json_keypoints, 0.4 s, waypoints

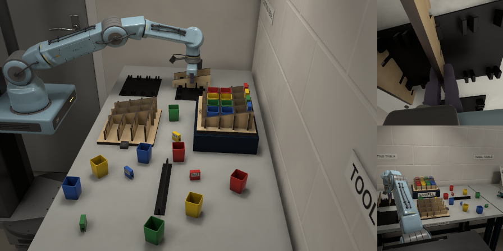R 745 163 49, 0 0 -100, -1 -100 0, 5. Base. Camera 777 -1248 731, -2 83 -55, 100 4 2
{"arm": {"points": [745.5, 162.6, 169.4, 745.2, 175.4, 49.4, 744.9, 150.2, 49.4]}, "base": [0.0, 0.0, 0.000]}

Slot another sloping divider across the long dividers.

{"arm": {"points": [727.0, 131.8, 219.4, 726.5, 142.0, 99.4, 726.2, 122.0, 99.4]}, "base": [0.0, -0.5, 0.000]}
